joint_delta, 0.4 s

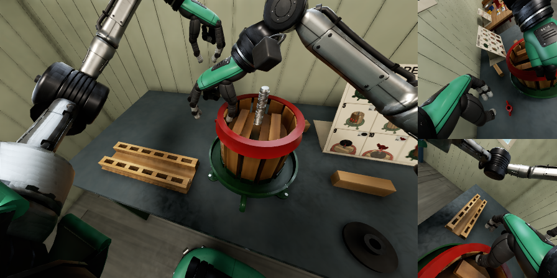R joints 89 8 -59 90 89 -80 -19, 437 153 247, -1 6 -100, -12 99 6, 66, tips 15 6 125, 24 87 126, 6 88 126, -10 40 66, -22 39 59. L joints 98 42 -48 69 96 -96 -36, 608 230 321, 0 0 -100, -42 91 0, 26, tips 14 -22 124, 24 -62 125, 7 -62 125, -10 -42 56, -21 -41 51. Torso joints 169. Base. Camera 176 35 470, 60 32 -73, 38 -92 -9

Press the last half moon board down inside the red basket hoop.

R497508487507500513498499t500500500i500500500m500500500r500500499l500500500 L501500500500500499501501t500500500i500499500m500500500r500500500l500500500 B500500500
